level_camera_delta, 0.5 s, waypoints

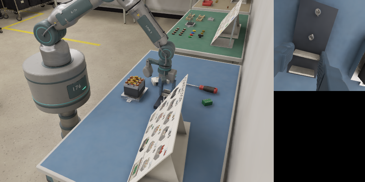R 123 690 975, -5 100 2, -90 -5 43, 50. Base. Camera 732, -1 57 82, 100 2 0

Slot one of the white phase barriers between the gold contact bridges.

R499484500500500500490 B500500500
